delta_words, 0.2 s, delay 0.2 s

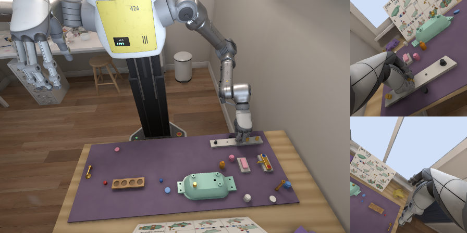R -275 212 375, 0 100 0, 6 0 -100, 104, tips 9 -10 133, 25 112 135, 7 113 135, -11 113 131. L 273 733 543, 0 100 -8, -6 8 100, 5, tips 16 -36 134, 25 -57 134, 7 -59 136, -11 -44 65. Base. Camera 780, -4 72 69, 100 5 0

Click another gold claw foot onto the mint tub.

R right 0 L left 18 up 40 near 15 cw 7 close 5t499493498i500501500m500506498r500499497 B500500500
